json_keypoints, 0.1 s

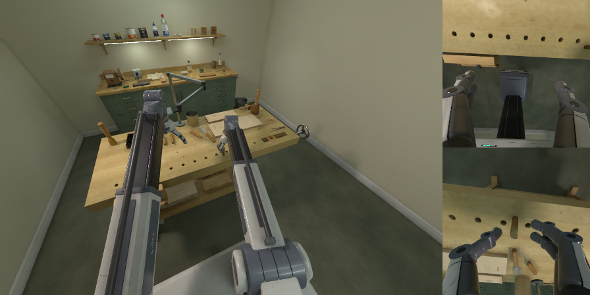R 671 -335 105, 23 0 -97, -16 99 -4, 47, tips 0 -33 145, 12 32 146, -12 32 146. L 639 -11 271, 0 0 -100, 0 -100 0, 126, tips 0 75 145, 12 -74 147, -12 -74 147. Camera 38 -33 771, 67 -28 -69, -39 -92 0
{"right": {"points": [643.0, -334.5, 221.9, 676.4, -368.0, 106.6, 665.4, -301.7, 103.7], "thumb": [0.0, -32.8, 145.2], "index": [11.5, 31.8, 146.4], "middle": [-11.5, 31.5, 146.3]}, "left": {"points": [639.4, -10.9, 390.5, 639.2, -83.8, 270.5, 639.2, 62.3, 270.6], "thumb": [0.0, 75.2, 145.4], "index": [11.5, -74.1, 146.5], "middle": [-11.5, -74.1, 146.5]}}

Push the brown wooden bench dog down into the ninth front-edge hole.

{"right": {"points": [647.2, -342.3, 217.7, 681.5, -374.4, 101.9, 673.7, -305.3, 101.3], "thumb": [0.0, -33.5, 145.3], "index": [11.5, 32.6, 146.6], "middle": [-11.5, 33.5, 146.3]}, "left": {"points": [639.1, -10.6, 390.6, 639.0, -83.6, 270.6, 639.0, 62.5, 270.7]}}
